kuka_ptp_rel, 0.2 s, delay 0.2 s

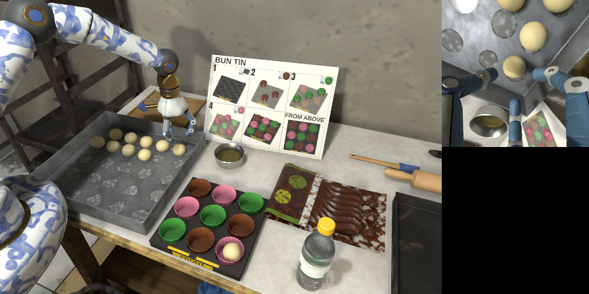R joints -4 50 -31 84 29 53 -39, 579 -147 89, 0 0 -100, 100 7 0, 54, tips 0 -35 146, 30 17 147, -30 17 146. Torso joints 557. Base. Camera -77 -647 706, 68 35 -64, 44 -90 -3

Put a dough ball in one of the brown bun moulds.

PTP_REL {A1 0.66, A2 1.74, A3 0.99, A4 0.15, A5 0.69, A6 -1.95, A7 -0.52}
GRIP(53.4)
